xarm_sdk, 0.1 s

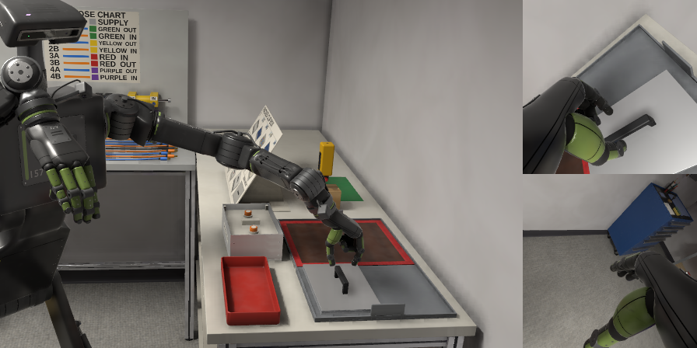R 460 -169 364, 0 0 -100, 100 0 0, 96, tips 15 -12 123, 21 106 124, 4 106 125, -13 107 122, -28 104 102. L 606 472 82, -1 0 -100, -65 -76 0, 25, tips 15 -19 125, 15 -74 126, 6 -44 75, -10 -40 66, -22 -39 60. Base. Camera 1309 -663 754, -62 71 -33, 74 67 5
right.set_servo_cartesian([459.9, -169.4, 363.8, -180.0, 0.1, 90.0])
right.set_gripper_position(850)
right.move_thumb(15.0, -12.0, 123.1)
right.move_index(21.1, 105.7, 124.2)
right.move_middle(4.0, 106.2, 125.3)
right.move_ring(-12.5, 106.7, 121.6)
right.move_little(-28.1, 104.4, 102.2)
left.set_servo_cartesian([605.8, 472.2, 81.7, 179.8, 0.3, -40.3])
left.set_gripper_position(219)
left.move_thumb(14.8, -19.2, 124.7)
left.move_index(15.0, -74.2, 125.9)
left.move_middle(6.1, -43.8, 74.5)
left.move_ring(-10.1, -39.8, 65.7)
left.move_little(-21.6, -38.8, 59.5)
base.move(0.0, 0.0, 0.0)

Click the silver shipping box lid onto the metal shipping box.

right.set_servo_cartesian([460.9, -169.7, 363.3, -179.9, 0.0, 90.0])
right.move_thumb(14.9, -11.9, 123.1)
left.set_servo_cartesian([606.7, 472.1, 79.1, 179.9, 0.3, -40.2])
left.set_gripper_position(221)
left.move_thumb(14.9, -19.0, 124.8)
left.move_index(14.9, -74.3, 125.9)
left.move_middle(6.6, -43.1, 74.7)
left.move_ring(-10.2, -39.4, 64.9)
left.move_little(-21.4, -38.7, 59.6)
